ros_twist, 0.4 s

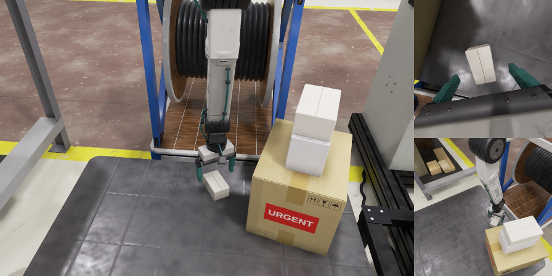R 539 20 233, 0 0 -100, 51 -86 0, 110. Camera 1382 76 1049, -78 -8 -62, -10 99 0

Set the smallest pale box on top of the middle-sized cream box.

twist: {linear: {x: -0.001, y: 0.006, z: -0.092}, angular: {x: 0.00, y: 0.00, z: 0.02}}
gripper: {position: 0.073}
